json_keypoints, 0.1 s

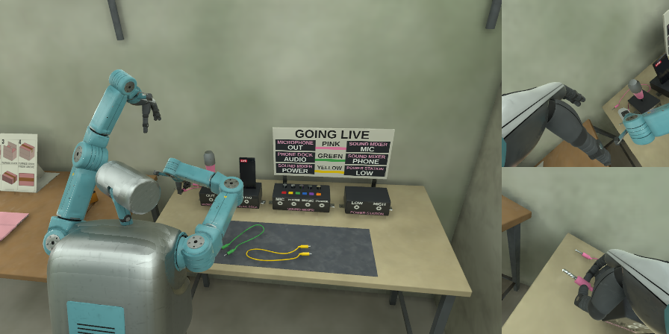R 644 -1 55, 0 15 -99, 98 -21 -3, 1, tips 18 35 106, 18 57 108, 6 45 63. L 542 30 446, 0 0 -100, -100 0 0, 96, tips 15 12 123, 21 -106 124, 4 -106 125. Base. Camera -618 -588 967, 84 17 -51, 17 -98 -6
{"right": {"points": [644.0, -19.2, 173.2, 633.8, 1.6, 55.0, 654.1, -2.8, 54.3], "thumb": [17.9, 35.3, 105.6], "index": [18.4, 57.4, 107.6], "middle": [6.5, 44.7, 63.0]}, "left": {"points": [541.7, 29.5, 566.4, 483.7, 29.5, 446.5, 599.7, 29.6, 446.4], "thumb": [15.2, 12.0, 123.1], "index": [21.2, -105.7, 124.2], "middle": [4.1, -106.2, 125.3]}, "base": [0.0, 0.0, 0.000]}

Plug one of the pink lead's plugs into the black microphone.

{"right": {"points": [601.1, -33.0, 182.4, 586.1, -6.3, 65.9, 604.7, -13.5, 63.6], "thumb": [19.7, 48.7, 98.8], "index": [21.4, 43.6, 99.2], "middle": [6.5, 44.7, 62.9]}, "left": {"points": [541.8, 29.3, 566.3, 483.8, 29.3, 446.3, 599.8, 29.4, 446.3]}}
